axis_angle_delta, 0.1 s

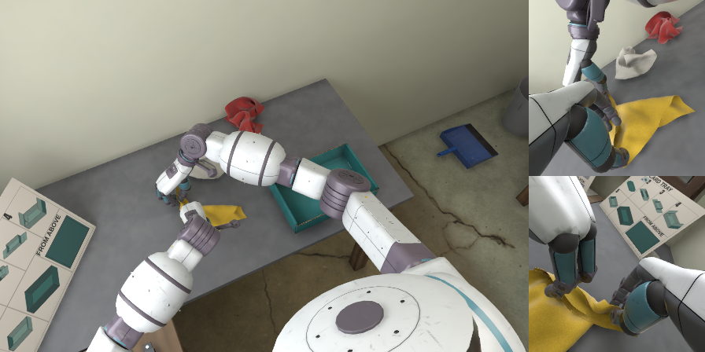R 846 82 784, 0 0 -100, 8 100 0, 0, tips 22 52 151, 31 70 154, 5 68 153. L 701 70 801, 2 0 -100, -100 4 -2, 43, tips 21 -27 153, 30 -90 154, 6 -89 154. Base. Camera 112 144 2007, 46 -24 -85, -51 -86 -4

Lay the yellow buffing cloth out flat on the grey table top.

right position: 0.0 0.0 0.0; thumb: 0.2 1.7 -0.7; index: -0.2 -1.5 -0.6; middle: 0.0 -0.5 -0.3
left position: 0.4 -0.2 -0.5; rotation: -0.06 0.00 -1.00 8.5; gripper: 4.3; thumb: 0.0 0.1 0.0; index: 0.0 0.0 0.0; middle: 0.0 0.0 0.1
base: 0.0 0.0 0.0
